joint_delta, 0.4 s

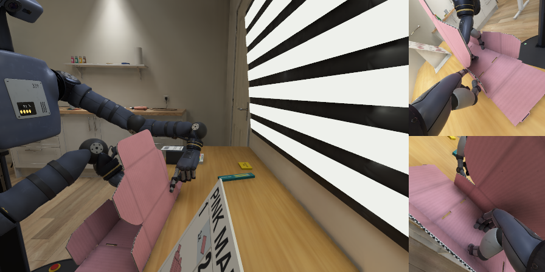R joints 19 21 -47 118 1 -91 48, 453 -75 17, 0 -3 -100, 100 4 0, 40, tips 14 18 124, 20 71 124, 4 76 125, -12 77 122, -27 79 109. L joints 56 12 -45 50 78 -91 -87, 587 74 32, 1 0 -100, 37 93 0, 0, tips 32 -77 95, 15 -141 99, 5 -40 64, -10 -38 59, -22 -38 57. Torso joints 656. Base. Camera 653 -605 376, 1 98 -22, 100 -1 2

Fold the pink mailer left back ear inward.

R494502495486497509501503t501500500i500505501m500500500r500500500l500500500 L488511487543483496517501t500500501i517494491m500500501r499501500l500500500 T499 B500500500
